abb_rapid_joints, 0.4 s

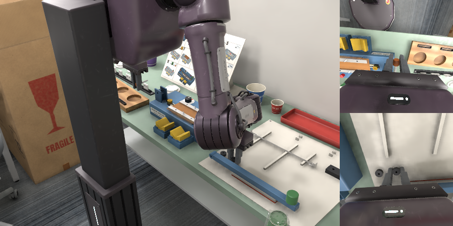R joints -18 23 -20 98 -41 -68 -112, 284 -176 14, 0 0 -100, -5 -100 0, 21. L joints 49 80 -95 126 -54 -30 123, 249 295 146, 0 0 -100, 5 100 0, 17. Torso joints 947. Base. Camera -478 -742 779, 56 65 -52, 73 -68 -6
T_ROB_R: MoveAbsJ [-17.5,23.1,-19.9,97.8,-40.8,-67.6,-112.0], vmax, fine, tool0;
T_ROB_R: g_MoveTo 20.6;
T_ROB_L: MoveAbsJ [49.4,79.7,-95.4,125.8,-53.9,-30.3,123.1], vmax, fine, tool0;
T_ROB_L: g_MoveTo 16.7;
Set_torso [947.2];
Set_base [0.0,0.0,0.0];

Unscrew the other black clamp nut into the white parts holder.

T_ROB_R: MoveAbsJ [-17.6,23.0,-19.7,98.0,-41.0,-67.9,-111.9], vmax, fine, tool0;
T_ROB_R: g_MoveTo 36.0;
T_ROB_L: g_MoveTo 0.0;
